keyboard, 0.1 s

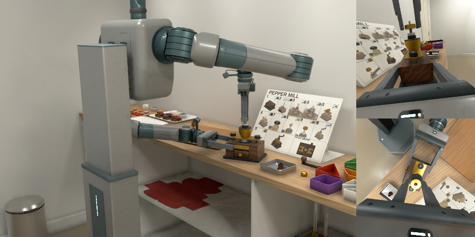R 284 422 1839, 0 100 0, 26 0 96, 44. L 244 549 1862, 87 9 -48, -48 0 -88, 100. Base. Camera 607, -1 22 98, 100 3 0

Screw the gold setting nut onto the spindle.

R> d1 f1 q4 L> x10
